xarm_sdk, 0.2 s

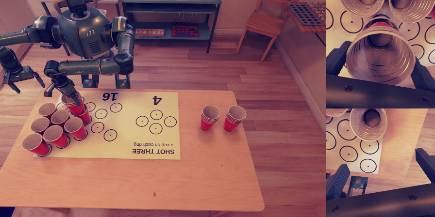R 378 -237 252, 0 0 -100, 34 -94 0, 110. L 421 -24 215, 0 0 -100, -58 -82 0, 92. Base. Camera 1020 452 975, -58 0 -81, -1 100 1
right.set_servo_cartesian([377.7, -236.9, 252.0, -179.7, -0.1, 19.9])
right.set_gripper_position(850)
left.set_servo_cartesian([421.4, -24.3, 214.9, 179.9, -0.1, -35.4])
left.set_gripper_position(713)
base.move(0.0, 0.0, 0.0)

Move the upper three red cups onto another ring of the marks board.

right.set_servo_cartesian([377.7, -237.0, 251.5, -179.8, -0.1, 19.9])
left.set_servo_cartesian([423.3, -24.0, 242.7, 179.9, 0.0, -35.4])
left.set_gripper_position(705)
